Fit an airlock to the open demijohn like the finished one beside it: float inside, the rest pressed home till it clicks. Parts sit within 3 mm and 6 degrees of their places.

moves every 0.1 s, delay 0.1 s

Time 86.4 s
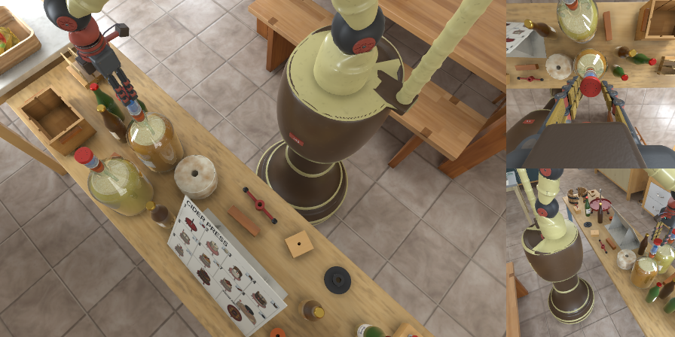C568 R406688382500600500426500567044e497569397

R502510500
R502508501
R502505500
R501502500
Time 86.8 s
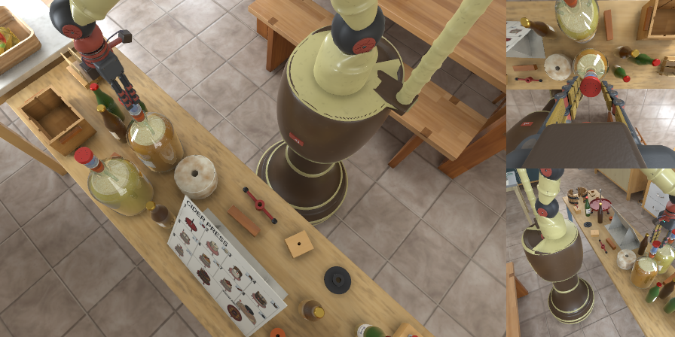C568 R406693382500600500426500567044e496571396

hold
hold
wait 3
R503497500
hold
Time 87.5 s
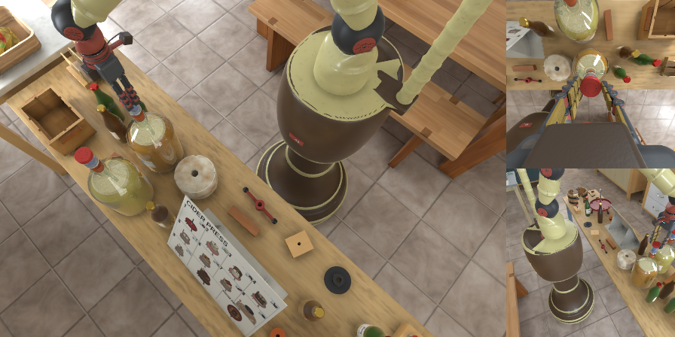C568 R406693382500600500426500567044e496571396

hold
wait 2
R502500500
R502501501
R503503501
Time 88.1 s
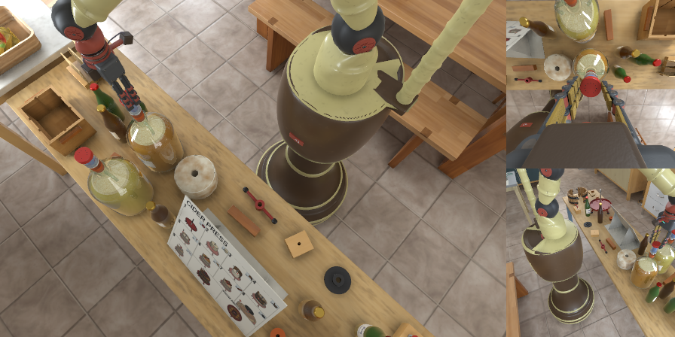C568 R406693382500600500426500567044e496571396

R502504500
R502504500
R501502500
hold
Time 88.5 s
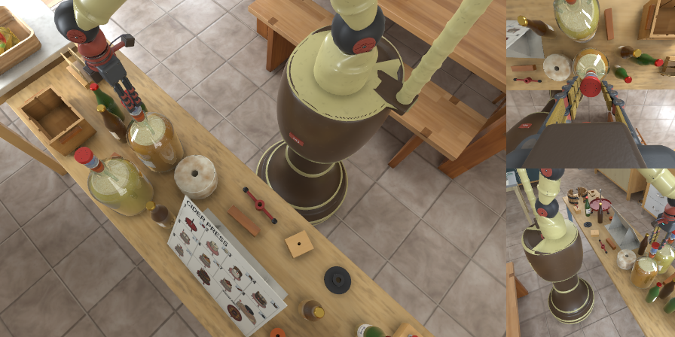C568 R406696382500600500426500567044e495572396

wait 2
R502500500
R502501500
R502503500
R502504500
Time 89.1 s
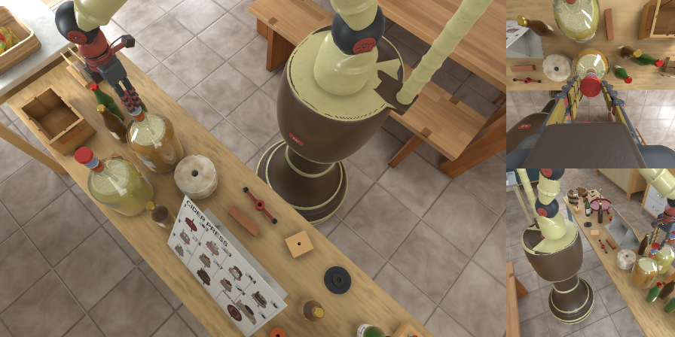C568 R406696382500600500426500567044e495572396

R502506500
R503506500
R503508500
R503509501
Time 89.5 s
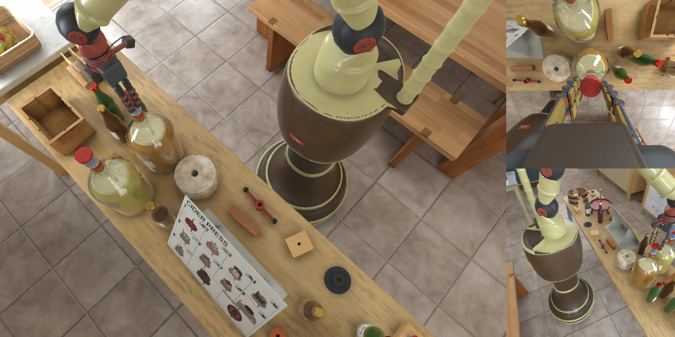C568 R406696382500600500426500567044e494572396

hold
hold
hold
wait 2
R503507500
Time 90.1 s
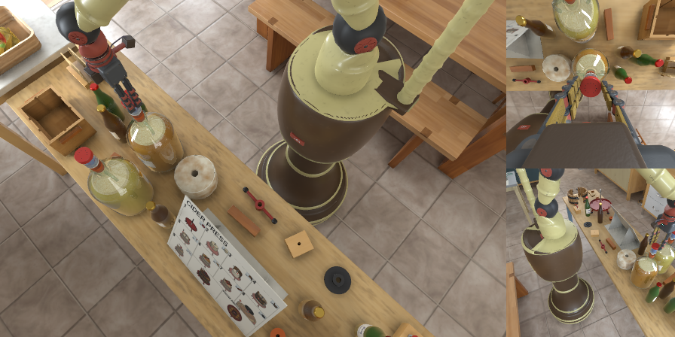C568 R406696382500600500426500567044e494572396

R503505500
R503502500
R502499501
R503498501
R503496501
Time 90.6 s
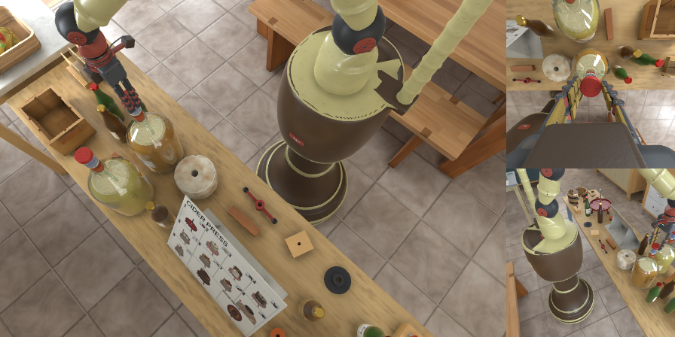C568 R406696382500600500426500567044e494572396

hold
hold
hold
hold
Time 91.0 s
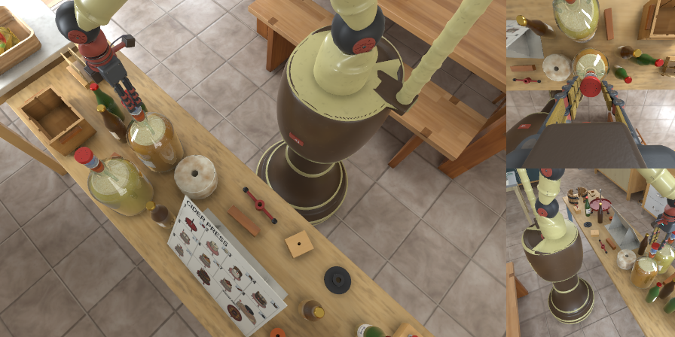C568 R406696383500600500426500567044e495572396

R502496500
R502494500
R502491500
R502490500
R501489500
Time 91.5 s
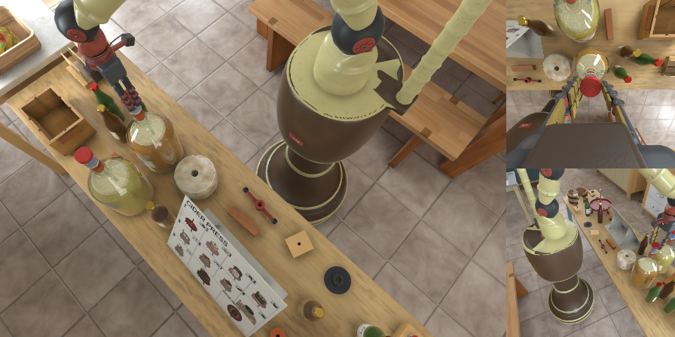C568 R406694383500600500426500567044e496571396

R501490500
R501491500
R502493500
R502495500
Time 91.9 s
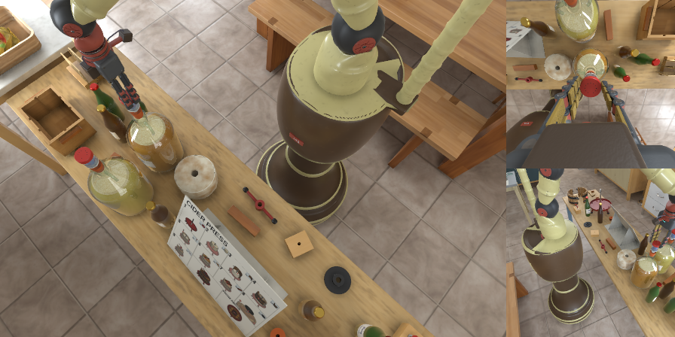C568 R406691383500600500426500567044e497570397

hold
hold
R501501500
R501504500
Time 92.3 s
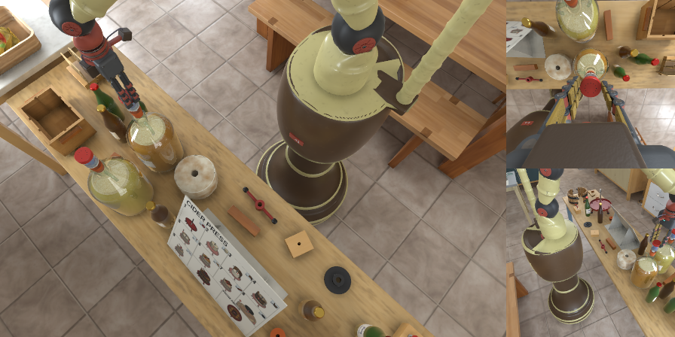C568 R406691383500600500426500567044e497570397

R502508501
R502509501
R502508501
R502505500
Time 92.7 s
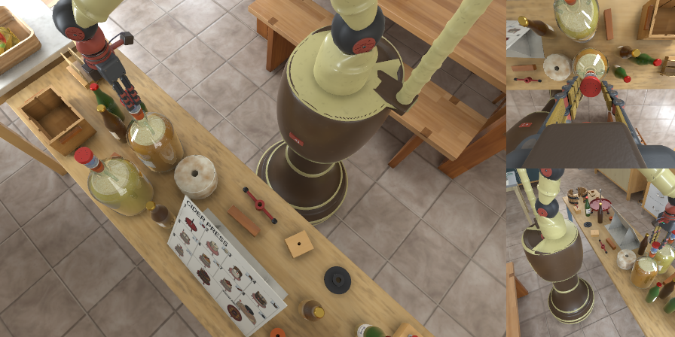C568 R406695383500600500426500567044e495571396

R502504500
R502504500
R502504500
R502506500
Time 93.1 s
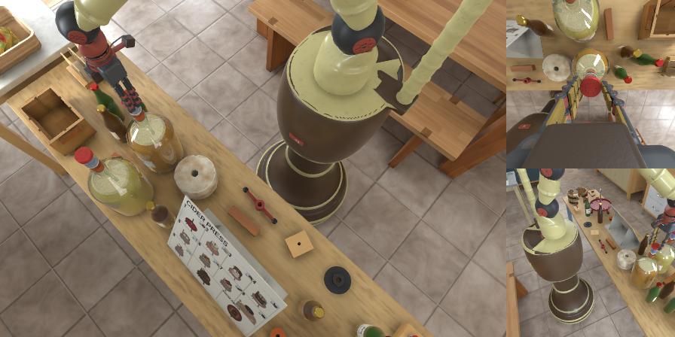C568 R406696383500600500426500567044e495572396

R502507500
R502508500
R502510500
R502511500
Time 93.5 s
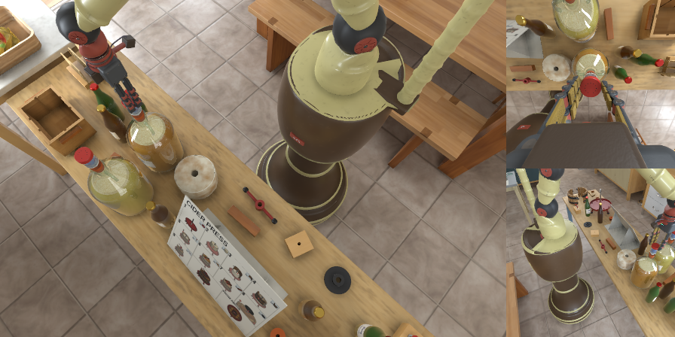C568 R406696383500600500426500567044e494573396

hold
R503511500
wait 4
R503509500
R503508501
R503506501
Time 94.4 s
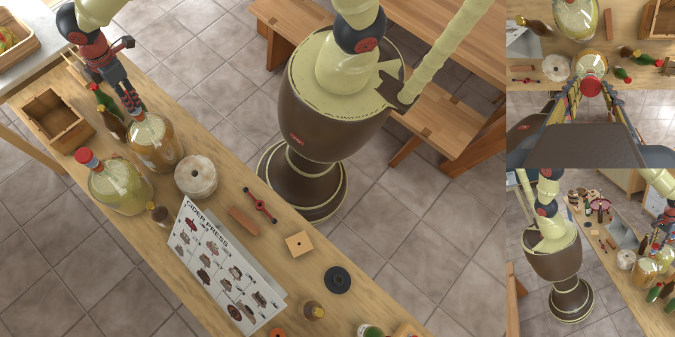C568 R406696383500600500426500567044e494573396

R503504500
R503503500
R503501500
R504499500
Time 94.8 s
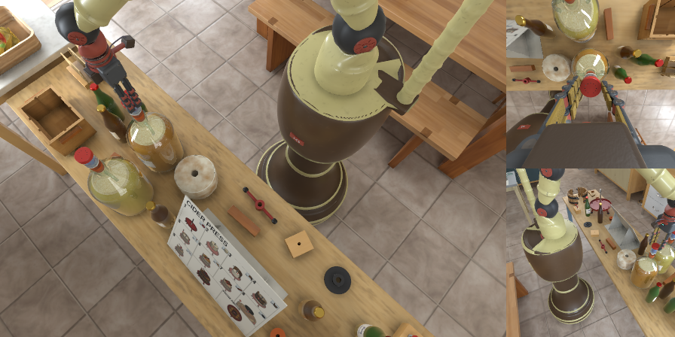C568 R406696383500600500426500567044e494572396

R503498500
hold
R503497500
hold
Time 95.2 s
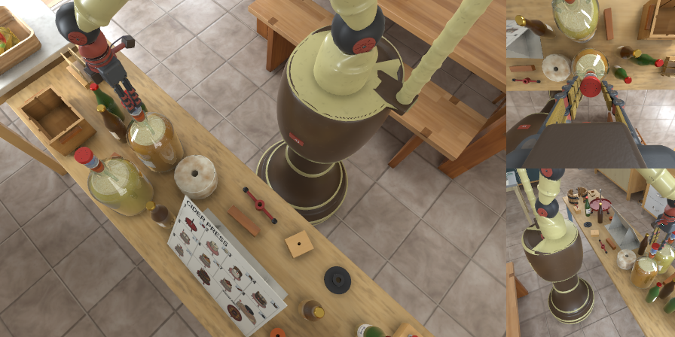C568 R406696383500600500426500567044e495572396

hold
hold
R502498500500500500516
hold
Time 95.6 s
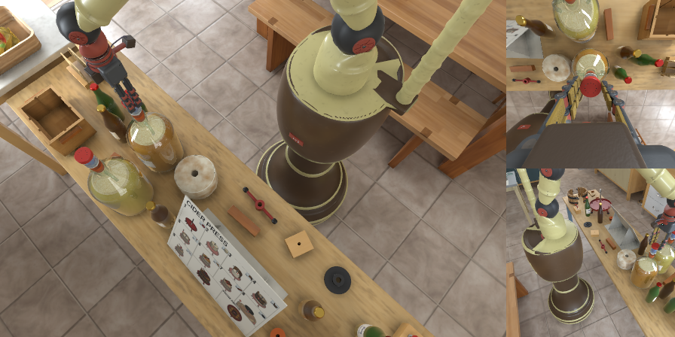C568 R406696382500600500426500567044e495571396

hold
hold
hold
hold
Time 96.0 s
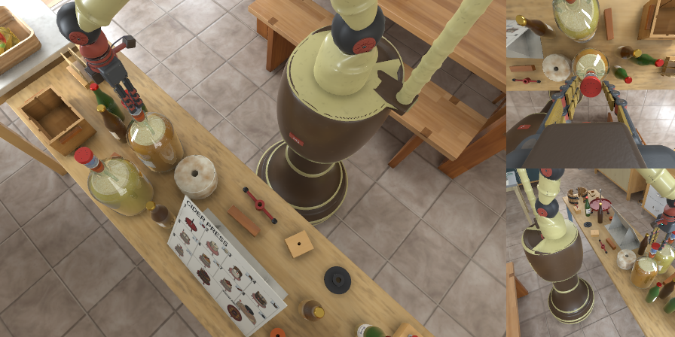C568 R406696382500600500426500567059e495572396

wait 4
R502498500500500500460
R502498500500500500460
R502498500500500500460
hold
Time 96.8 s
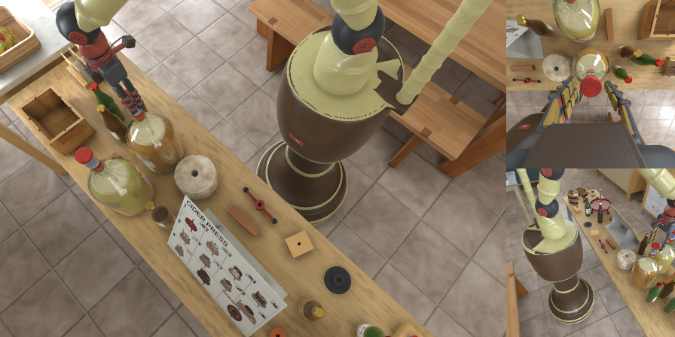C568 R406696382500600500426500567060e495572396

hold
R501498500500500500460
R501498500500500500460
R502498500500500500490
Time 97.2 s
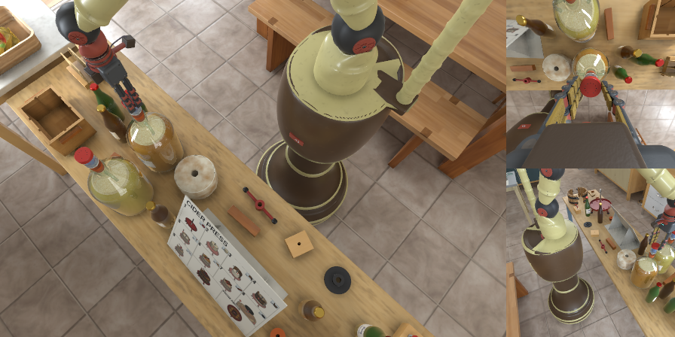C568 R406696382500600500426500567045e495572396

R502498500500500500490
R502498500500500500490
hold
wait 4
R502494501
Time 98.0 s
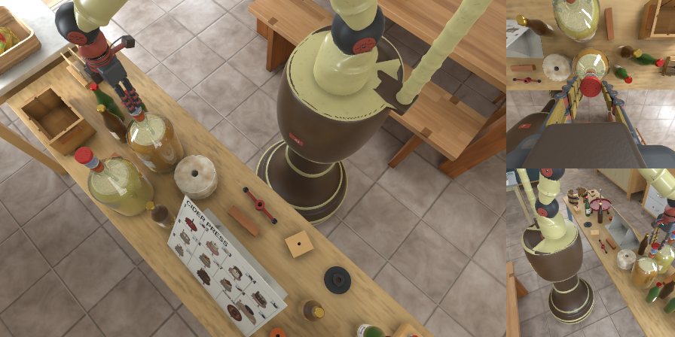C568 R406696382500600500426500567044e495572396

R502490501
R502484500
R502481500
R502478500
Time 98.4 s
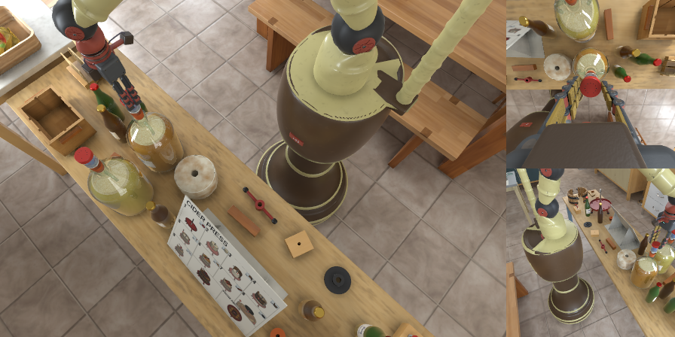C568 R406691382500600500426500567044e497570396

R502479501
R502482501
R501487501
R501492500
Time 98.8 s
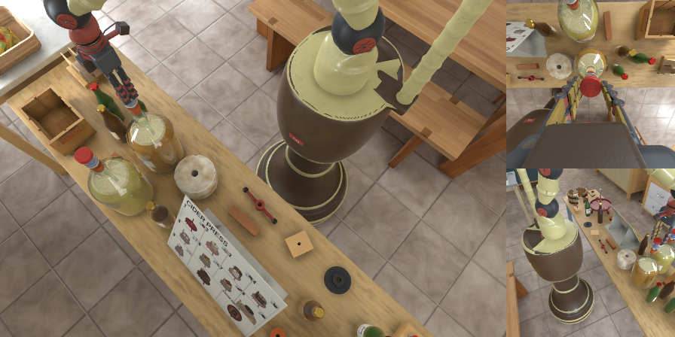C568 R406685383500600500426500567044e499568397

hold
hold
hold
R502500500
R502502500
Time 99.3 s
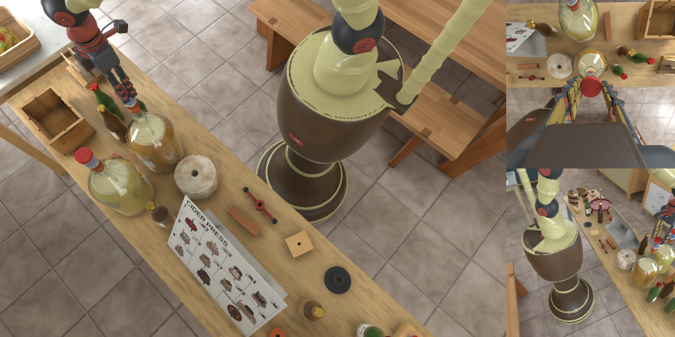C568 R406684383500600500426500567044e499568397

R502505500
R502506500
R502509500
R502511500
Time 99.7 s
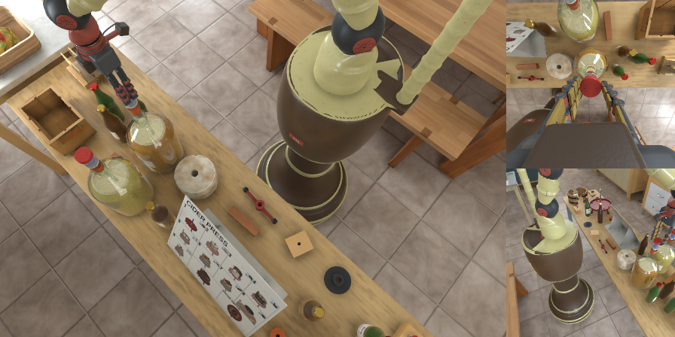C568 R406687383501600500426500567044e498569397

R502513500
R501513500
R501512500
R501509500
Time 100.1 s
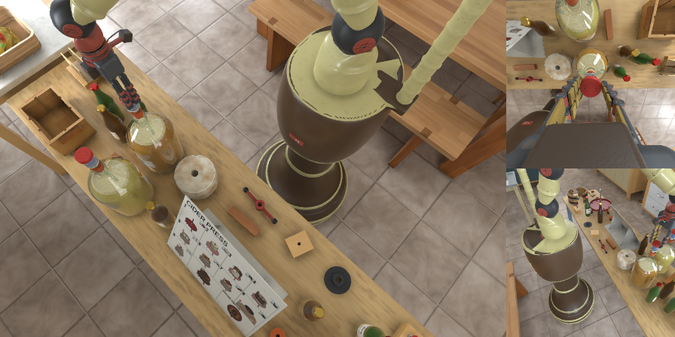C568 R406693383501600500426500567044e495571396

R502505500499500501500
R503503500
hold
hold
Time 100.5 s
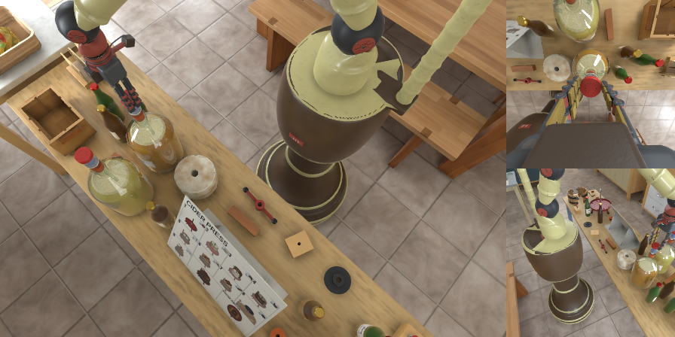C568 R406696383500600499426500567044e495572396

hold
hold
hold
R501499501
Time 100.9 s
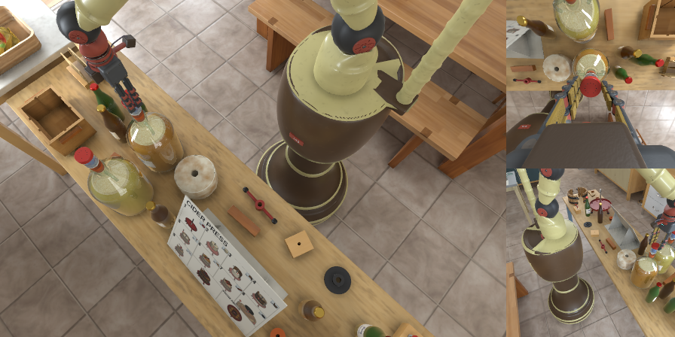C568 R406696382500600499426500567044e495572396

R501499501500500500500
R501500501
hold
R502501500
hold
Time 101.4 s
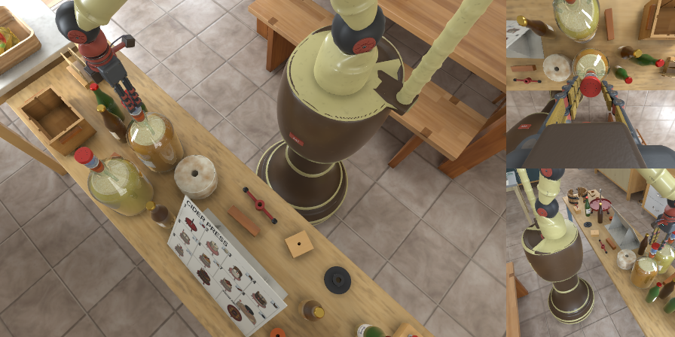C568 R406696383500600499426501567044e494572396

hold
R502501500
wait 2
R502501500
R502502500
R502503500
R502504501
hold
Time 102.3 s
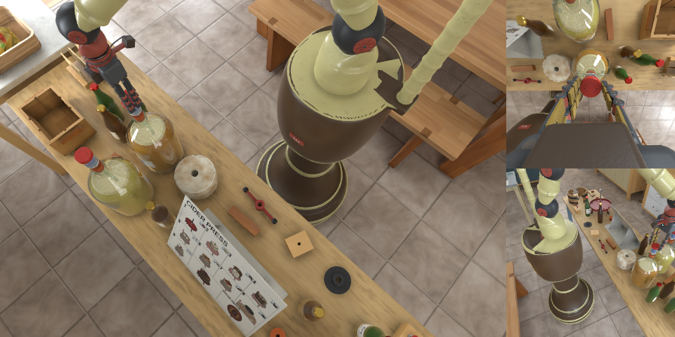C568 R406697383500600499426500567044e494572396

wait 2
R502505500
R502506500
R503507500
R503509500
